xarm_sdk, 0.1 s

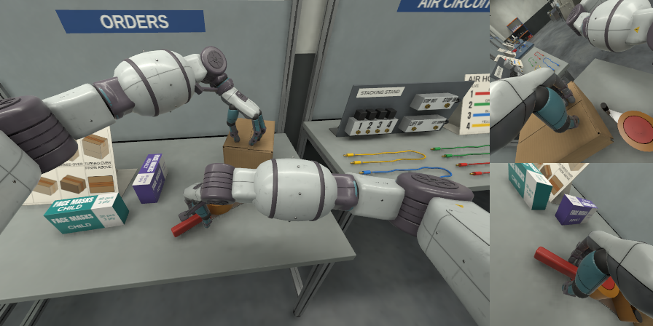R 633 148 36, 0 0 -100, 78 63 0, 51, tips 21 22 153, 30 94 154, 6 94 154. L 815 -1 229, 0 1 -100, 24 97 1, 34, tips 21 -31 153, 30 -84 154, 6 -86 155. Base. Head 0 38. Camera 235 0 572, 79 0 -61, 0 -100 0
right.set_servo_cartesian([633.3, 147.5, 36.1, 179.9, 0.1, 129.2])
right.set_gripper_position(362)
right.move_thumb(21.3, 22.5, 153.3)
right.move_index(29.7, 93.5, 154.4)
right.move_middle(5.8, 93.6, 154.1)
left.set_servo_cartesian([815.5, -1.0, 228.6, 179.7, -0.1, 165.9])
left.set_gripper_position(243)
left.move_thumb(20.9, -30.5, 153.1)
left.move_index(29.8, -84.1, 154.3)
left.move_middle(6.0, -85.7, 154.6)
base.move(0.0, 0.0, 0.0)
head.move(-0.1, 38.0)

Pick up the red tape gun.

right.set_servo_cartesian([635.1, 147.2, 35.4, 180.0, 0.0, 129.1])
right.set_gripper_position(332)
right.move_thumb(21.3, 26.0, 153.3)
right.move_index(29.7, 90.0, 154.4)
right.move_middle(5.8, 91.1, 154.1)
left.set_servo_cartesian([816.4, -0.1, 217.6, 180.0, -0.3, 165.9])
left.set_gripper_position(252)
left.move_thumb(21.7, -30.2, 153.4)
left.move_index(29.9, -84.9, 154.3)
left.move_middle(6.0, -85.8, 154.4)
base.move(-0.1, 0.0, 0.0)
head.move(0.0, 38.0)
